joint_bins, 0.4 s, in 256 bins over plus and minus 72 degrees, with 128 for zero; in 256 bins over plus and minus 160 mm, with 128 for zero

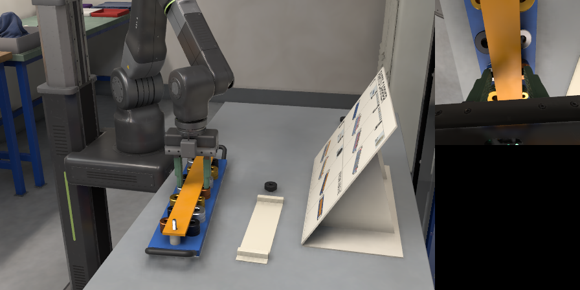R joints 42 31 103 0 46 42, 315 -318 59, 0 0 -100, 99 10 0, 50. Torso joints 416. Base. Camera 629 -1321 584, -23 89 -38, 97 24 -1

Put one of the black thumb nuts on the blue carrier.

128 127 128 128 129 128 126 128 128 128 128
